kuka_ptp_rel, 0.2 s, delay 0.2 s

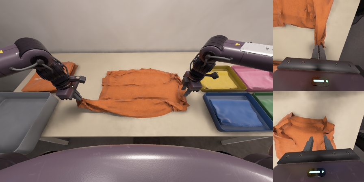R joints 115 56 -123 106 -75 9 48, 460 -301 113, 0 0 -100, -100 0 0, 36. L joints 121 70 -122 119 -82 7 46, 403 310 141, 1 0 -100, -100 0 -1, 3. Torso joints 699. Base. Head 0 55. Camera 126 -14 603, 57 1 -82, 0 -100 -1

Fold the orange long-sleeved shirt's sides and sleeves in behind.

R: PTP_REL {A1 -0.24, A2 -0.06, A3 -0.09, A4 -0.09, A5 0.24, A6 -0.16, A7 0.00}
L: PTP_REL {A1 2.03, A2 -2.92, A3 0.50, A4 -2.08, A5 0.36, A6 1.70, A7 0.53}
L: GRIP(5.6)
SET_torso({t1 1.9})
